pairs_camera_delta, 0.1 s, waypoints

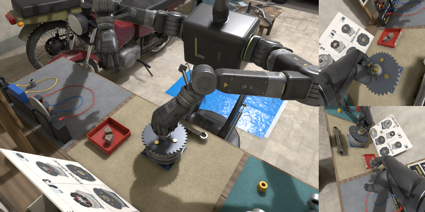R -172 -156 895, 0 71 70, 14 70 -70, 59, tips 15 10 124, 24 83 125, 6 84 125, -10 40 66, -21 39 59. L 19 79 756, 0 71 70, 95 -23 22, 20, tips 15 -22 124, 15 -72 125, 6 -43 74, -10 -40 66, -21 -39 59. Base. Camera 713, 0 -71 -70

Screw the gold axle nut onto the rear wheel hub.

R: position x=+0 y=+0 z=+1 rotation rx=-0.2 ry=+0.3 rz=+0.8 grip=+1 thumb thumb_x=+0 thumb_y=-1 thumb_z=+0 index index_x=+0 index_y=+0 index_z=+0 ring ring_x=+0 ring_y=+1 ring_z=-1 little little_x=+0 little_y=+0 little_z=+0 | L: position x=-1 y=-1 z=-1 rotation rx=-0.3 ry=-23.1 rz=-23.0 grip=+1 thumb thumb_x=+0 thumb_y=-1 thumb_z=+0 index index_x=-1 index_y=+0 index_z=+0 middle middle_x=+0 middle_y=+0 middle_z=+0 ring ring_x=+0 ring_y=+0 ring_z=+0 little little_x=+0 little_y=+0 little_z=+0 | base forward=+0 left=+0 turn_left=+0.0
